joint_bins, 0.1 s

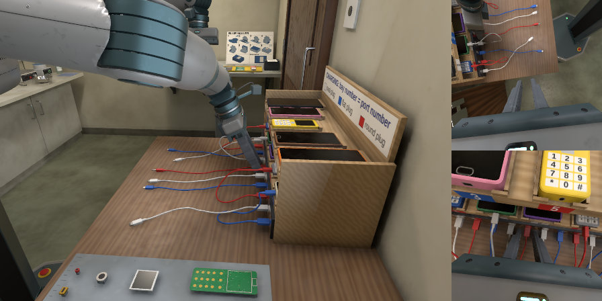R joints 82 16 -107 85 -124 70 -84, 732 -66 32, 43 -10 -90, -25 -97 -1, 30. L joints 84 46 -79 100 96 -90 -51, 605 229 209, -5 -20 -98, -96 26 0, 24. Torso joints 754. Camera 524 -717 416, 16 88 -45, 98 -18 0

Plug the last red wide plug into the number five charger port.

128 128 128 128 128 128 128 59 128 128 128 128 128 128 128 48 128
